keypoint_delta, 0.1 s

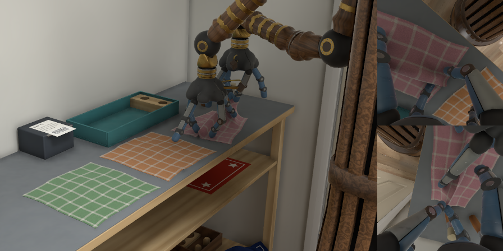R 185 619 1831, 2 100 -4, -52 4 86, 0, tips 0 7 175, 116 0 177, 0 26 176, -115 0 177. L 76 680 1684, 2 100 -2, 74 -3 -67, 40, tips 0 25 179, 146 0 157, 0 -34 180, -143 0 161. Base. Camera 700, 1 37 93, 100 -3 0

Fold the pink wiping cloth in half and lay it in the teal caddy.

R501500499500500500500500500t500524481i500500500m499463475r500500500 L506502496488500510515499486t500494499i500500499m500502499r496500497 B500500500
